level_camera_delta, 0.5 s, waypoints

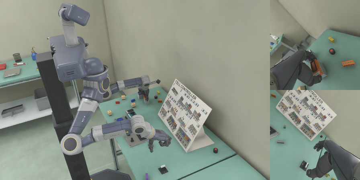R 47 835 874, 0 100 0, 89 0 46, 75, tips 15 2 124, 24 92 125, 6 91 125, -10 40 66, -22 39 59. L 2 936 1545, 0 100 0, 17 0 -99, 50, tips 15 -14 124, 24 -80 125, 7 -80 126, -10 -41 58, -21 -41 52. Base. Camera 986, -5 49 87, 100 9 0

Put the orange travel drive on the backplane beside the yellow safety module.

R500500500500500500501t500500500i500501500m500500500r500500500l500500500 L478458419498524505485t502472494i499514498m500515496r499499499l500499499
